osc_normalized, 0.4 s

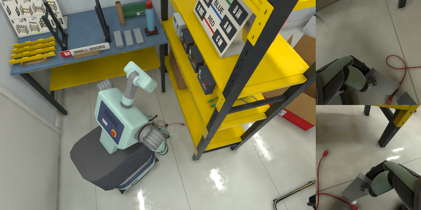R 427 -87 174, 19 48 -85, 18 -87 -45, 9, tips 13 28 104, 18 49 104, 3 50 105. L 396 93 174, 22 -44 -87, 6 -88 47, 9, tips 13 -28 104, 17 -49 105, 4 -49 105. Base. Camera -3 -542 1829, 31 40 -86, 75 -66 -5

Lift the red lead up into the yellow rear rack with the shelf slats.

[0.012, 0.028, -0.061, 0.010, 0.042, 0.002, 1.00, 0.000, 0.000, 0.000, 0.000, 0.000, 0.000, 0.000, 0.000, 0.000, 0.002, -0.025, -0.056, 0.000, 0.070, 0.030, 1.00, 0.000, 0.000, 0.000, 0.000, 0.000, 0.000, 0.000, 0.000, 0.000, 0.000, 0.000, 0.000]
